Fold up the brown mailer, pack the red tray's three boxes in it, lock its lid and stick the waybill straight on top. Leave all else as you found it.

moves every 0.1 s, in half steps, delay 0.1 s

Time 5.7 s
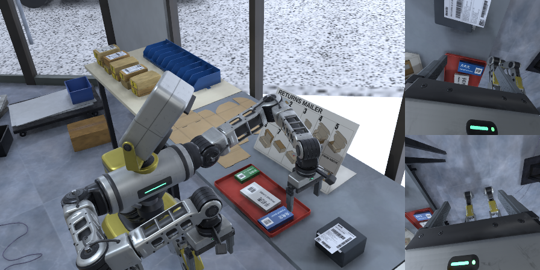C535 R488733429500600500416500445110e423699406 L564749497500600500416500445110e547698567

hold
B497500500
B489500500
B479500500
B469500500
B461500500
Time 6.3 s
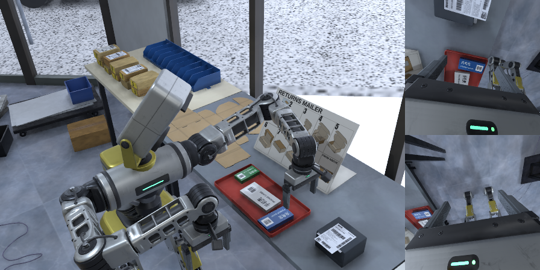C535 R485733434500600500416500445110e420699409 L561749502500600500416500445110e545698571

B453500500
B446500500
B440500501
B436500501
B433500500
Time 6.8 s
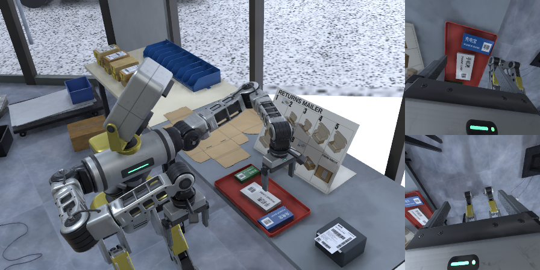C535 R469733457500600500416500445110e406699431 L546749526500600500416500445110e531698593

B431500500
B431500500
B433500501
B436500501
B440500500
